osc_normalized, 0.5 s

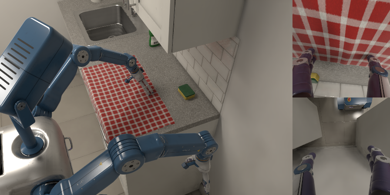R 659 -225 1015, 0 0 -100, 0 100 0, 126, tips 0 -75 146, 12 74 147, -12 74 147. L 689 462 930, 39 -1 -92, -7 100 -4, 126, tips 0 76 146, 12 -74 147, -12 -74 147. Camera 253 -686 2095, 25 65 -72, 93 -38 -2

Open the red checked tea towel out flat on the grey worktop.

[0.000, 0.000, 0.000, 0.000, 0.000, 0.000, -1.00, 0.000, 0.000, 0.000, 0.000, 0.000, 0.000, 0.000, 0.000, 0.000, 0.000, 0.001, -0.006, 0.000, 0.000, 0.000, -1.00, 0.000, -0.006, 0.004, 0.000, 0.000, 0.000, 0.000, 0.000, 0.000]
